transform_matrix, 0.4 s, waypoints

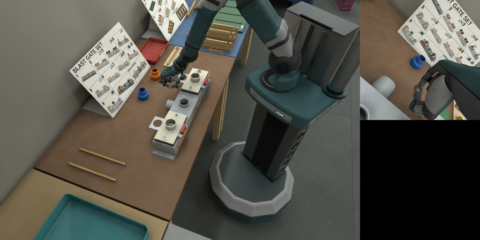R 324 -392 912, -5 5 -100, 55 -83 -7, 7, tips 18 30 107, 18 61 107, 6 44 66. Base. Camera 810 408 1801, -35 -53 -78, -80 59 -4
matrix: 0.837 0.546 -0.049 0.324 0.548 -0.835 0.054 -0.392 -0.011 -0.072 -0.997 0.912; gripper: 0.007; thumb: 0.018 0.030 0.107; index: 0.018 0.061 0.107; middle: 0.006 0.044 0.066
base: 0.000 0.000 0.000

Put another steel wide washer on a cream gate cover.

matrix: 0.679 0.730 -0.080 0.378 0.734 -0.676 0.065 -0.283 -0.007 -0.103 -0.995 0.924; gripper: 0.005; thumb: 0.017 0.032 0.106; index: 0.019 0.058 0.106
